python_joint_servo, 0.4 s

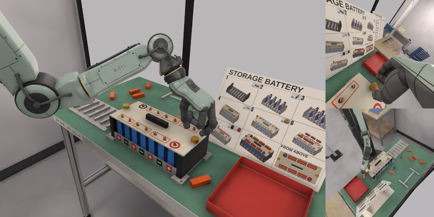R joints 26 14 100 -28 -88 44, 545 -321 1025, 0 -1 -100, 25 -97 1, 36, tips 19 28 149, 31 83 150, 8 84 150, -13 48 80. Torso joints 821. Base. Camera 70 -658 1414, 61 62 -49, 72 -69 2
arm.servo_j([0.458, 0.248, 1.738, -0.480, -1.531, 0.770])
arm.gripper.move(0.036)
arm.move_thumb(0.019, 0.028, 0.149)
arm.move_index(0.031, 0.083, 0.150)
arm.move_middle(0.008, 0.084, 0.150)
arm.move_ring(-0.013, 0.048, 0.080)
torso.move(0.821)
base.move(0.000, 0.000, 0.000)

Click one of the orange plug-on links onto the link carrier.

arm.servo_j([0.460, 0.252, 1.733, -0.488, -1.543, 0.784])
arm.move_ring(-0.013, 0.048, 0.079)
